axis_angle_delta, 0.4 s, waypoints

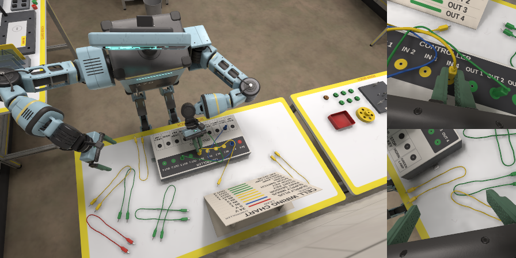R 473 -271 213, 15 45 -88, 95 -31 0, 110. L 511 129 89, 75 8 -65, 11 -99 0, 12. Base. Camera 855 -84 1056, -42 20 -88, 31 95 7

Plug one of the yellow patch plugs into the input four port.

right position: 0.0 0.0 0.0
left position: 0.0 -0.1 -0.6; gripper: 0.0
base: 0.0 0.0 0.0
